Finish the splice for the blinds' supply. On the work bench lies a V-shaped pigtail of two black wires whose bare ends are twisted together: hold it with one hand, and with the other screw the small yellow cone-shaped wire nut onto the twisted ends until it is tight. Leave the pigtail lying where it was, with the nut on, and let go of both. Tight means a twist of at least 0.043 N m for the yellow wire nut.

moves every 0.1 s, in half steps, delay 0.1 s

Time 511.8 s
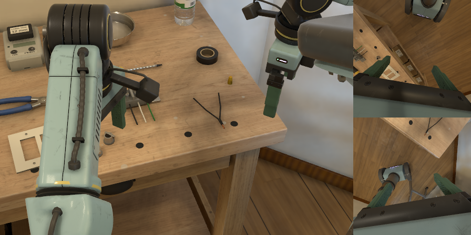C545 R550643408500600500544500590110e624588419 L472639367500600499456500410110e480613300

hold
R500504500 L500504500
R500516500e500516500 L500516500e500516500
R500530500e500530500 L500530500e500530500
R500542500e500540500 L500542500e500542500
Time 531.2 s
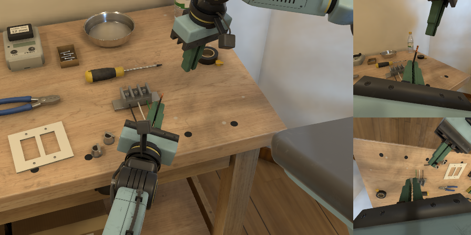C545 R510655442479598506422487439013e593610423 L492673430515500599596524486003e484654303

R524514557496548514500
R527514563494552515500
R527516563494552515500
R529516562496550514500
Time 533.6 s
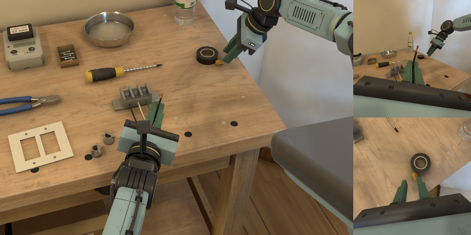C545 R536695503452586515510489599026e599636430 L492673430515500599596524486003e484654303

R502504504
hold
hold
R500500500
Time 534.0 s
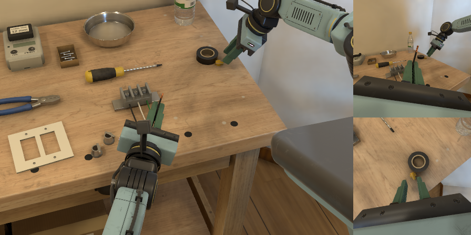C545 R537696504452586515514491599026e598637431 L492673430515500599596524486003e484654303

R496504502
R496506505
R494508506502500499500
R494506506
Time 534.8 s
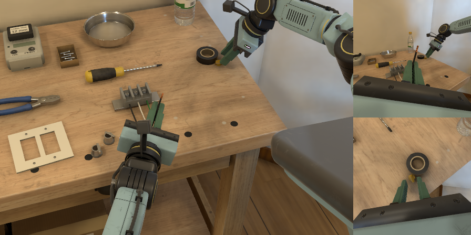C545 R535699506452586515514490599026e593639431 L492673430515500599596524486003e484654303

R495508503
R495508503
R495508503
R495508503
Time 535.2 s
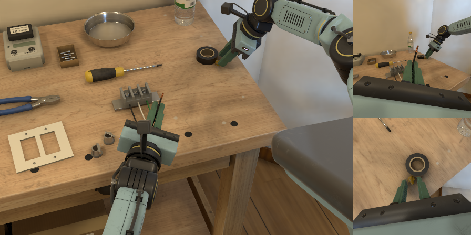C545 R534700506452586516513489598026e592639431 L492673430515500599596524486003e484654303

R495508503
R494508501
R496508500e481492499
R497508499e483490498
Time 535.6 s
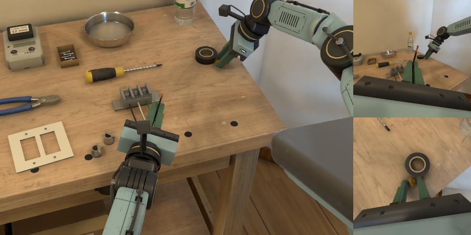C545 R532702507452586516514489598026e588639431 L492673430515500599596524486003e484654303

R500500500e504504503
Re508506502
hold
hold
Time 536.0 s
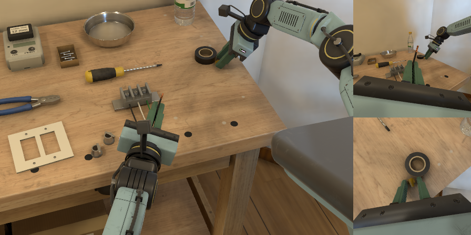C545 R532702507452586516514489599026e588638431 L492673430515500599596524486003e484654303

hold
hold
R501500502500500500494
hold
R500500500500500500494
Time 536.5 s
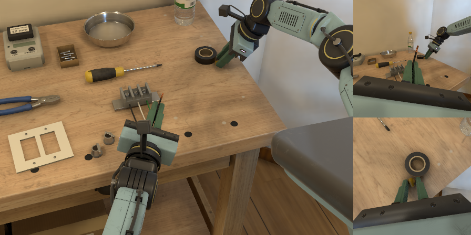C545 R533702507452586516514489598020e587638431 L492673430515500599596524486003e484654303

hold
R500500500500500500495
hold
R500502500500500500497
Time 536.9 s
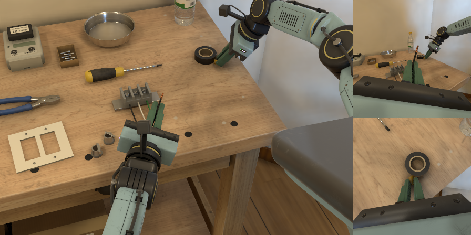C545 R533702507452586516514489599010e587638431 L492673430515500599596524486003e484654303

hold
R500504500500500500497
hold
hold
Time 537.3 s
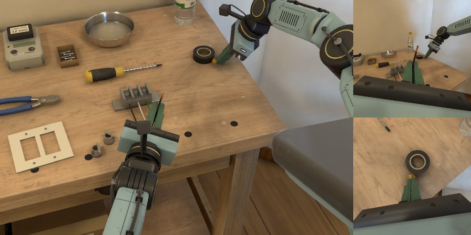C545 R533702507451586516514489598000e588638431 L492673429515499599596524486003e484654303

R502498499
R506490499499500498500
R500502500500500500500
hold
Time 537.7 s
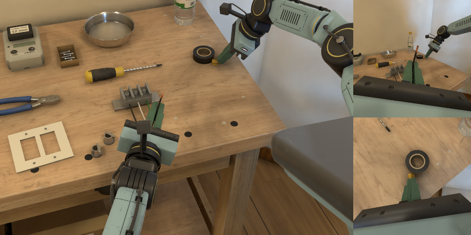C545 R533701507452586516514489598000e588637431 L492673430515500599596524486003e484654303

hold
hold
R500500500
hold
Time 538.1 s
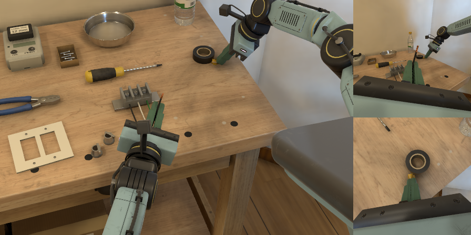C545 R533702507451586516514489598000e588638431 L492673430515500599596524486003e484654303

R502494499
R506486499
R509478500503500496500
R508474502506500490500e511484499
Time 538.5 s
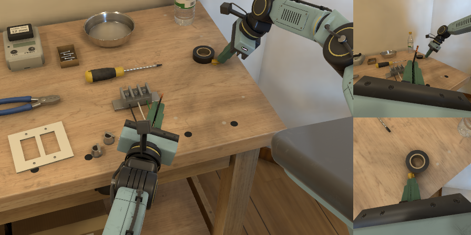C545 R534700507452586516513489598000e589637431 L492673430515500599596524486003e484654303

R502480508511498483500e494482497
R496492514516498475500
R491496516519498472500
R491496516519498472500
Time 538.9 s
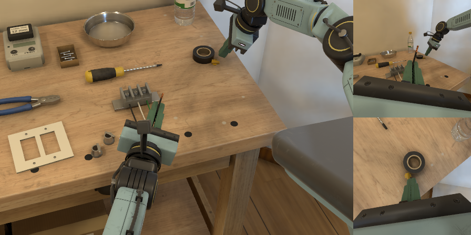C545 R534697509465590525510478597000e588633430 L492673430515500599596524486003e484654303

R493496517519498472500
R493496517519498472500
R495496516519498472500
R497498515520498473500
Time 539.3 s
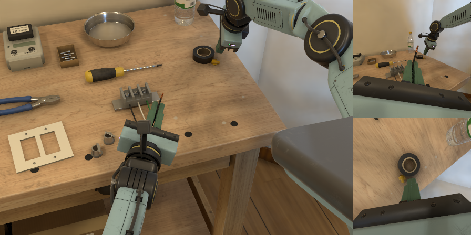C545 R532696512484591537502463593000e578630429 L492673430515500599596524486003e484654303

R498500513515498478500
R500500509511498483500
R500500504
hold
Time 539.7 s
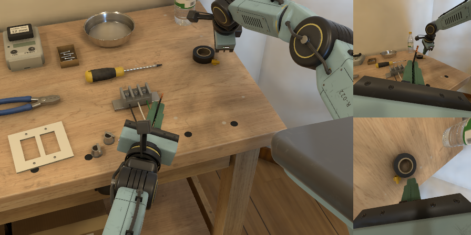C545 R532696515497588547494453588000e571629427 L492673430515500599596524486003e484654303

hold
R502504499500506500500
R504508495502512499500
R505514493502516499500
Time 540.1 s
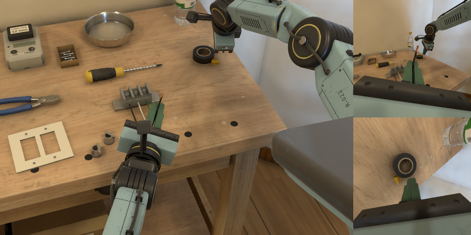C545 R532697515498588547497453588000e570629427 L492673430515500599596524486003e484654303

R507516492501518502500
R504520495
R502520499500504500500
R500518500
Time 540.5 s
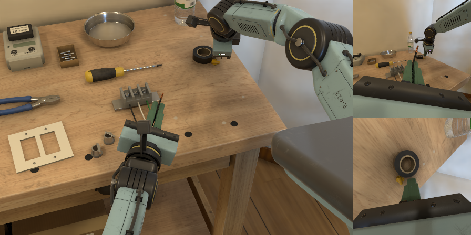C545 R533700513503588547505453588000e569629426 L492673430515500599596524486003e484654303

R499512498
R498504492498500501500
R498502483496500500500
R496500475491500500500
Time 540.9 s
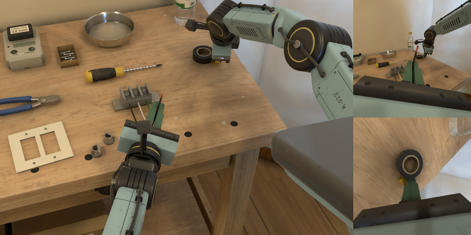C545 R533702512503588547506453588000e568630426 L492673430515500599596524486003e484654303

R493502465487500500500
R492502456485500501500e504476495
R492502452485500501500
R489500451485500501500
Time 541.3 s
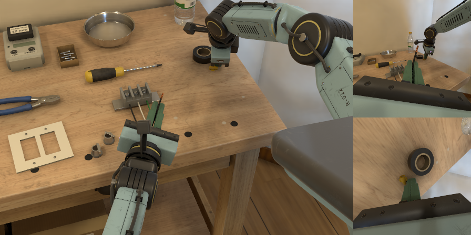C545 R531703503502593537506463593000e570625425 L492673430515500599596524486003e484654303

R491502450485500501500
R491502450485500501500
R492502452484500500500
R491504459487500500500
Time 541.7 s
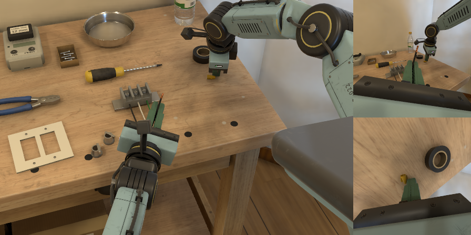C545 R530703493501596527506473596000e572621425 L492673430515500599596524486003e484654303

R493500470489500501500e513498502
R497490486e513500502
R500482496496500500500
R498472496494500501500
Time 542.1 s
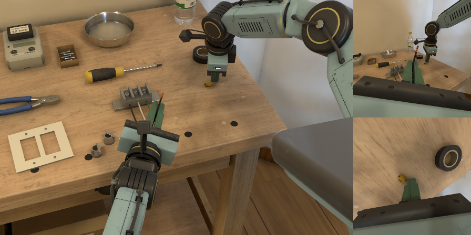C545 R529702488501598521506479598000e574620425 L492673430515500599596524486003e484654303

R496468493489500501530
R493474483480500502500
R492486477475500500500
R491492480478500501500
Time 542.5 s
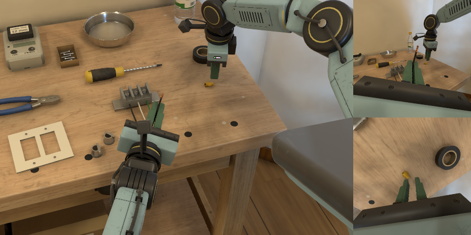C545 R528696485500599510506490599024e574620425 L492673429515500599596524486003e484654303

R492494486485500501500
R496498493491500500500
R498500496
hold
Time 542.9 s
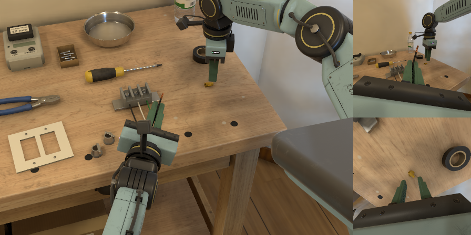C545 R526695483500600500506500600030e572624425 L492673430515500599596524486003e484654303

hold
hold
R501502502500496500500
R499506503500484500500
R498510501500476500500
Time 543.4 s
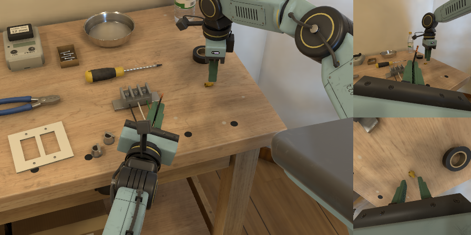C545 R526695483500600500505500600030e572624425 L492673430515500599596524486003e484654303

R498512501500474500500
R498512501500476500500
R496510502500476500500
R496510502500474500500
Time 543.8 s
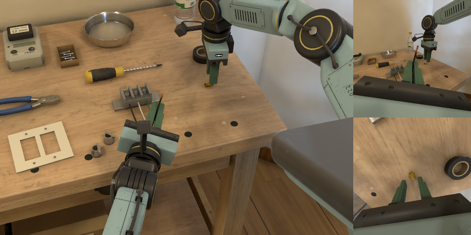C545 R526697483500600500486500599030e572626426 L492673430515500599596524486003e484654303

R498510501500474500500
R500512500502480499500
R498512501500488500500
R498510501
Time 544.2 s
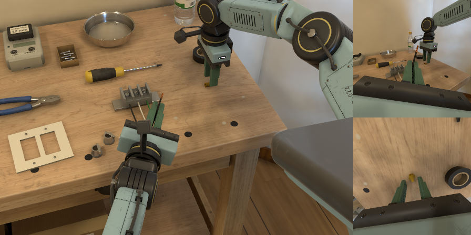C545 R526700483500600501469499595030e571627426 L492673430515500599596524486003e484654303

R500510500
R502510499
R502512499
R500512500
